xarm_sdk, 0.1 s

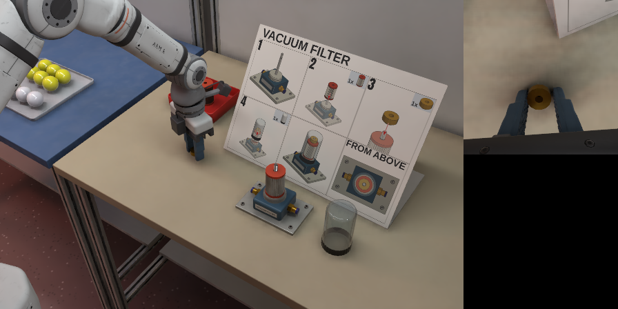R 615 -229 13, 0 0 -100, -62 -78 0, 29. Base. Camera -204 -594 799, 71 24 -67, 29 -96 -3
arm.set_servo_cartesian([614.7, -229.4, 13.2, 179.8, -0.1, -38.5])
arm.set_gripper_position(223)
base.move(0.0, 0.0, 0.0)

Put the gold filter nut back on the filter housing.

arm.set_servo_cartesian([614.8, -229.4, 13.9, 179.8, -0.2, -38.5])
arm.set_gripper_position(3)
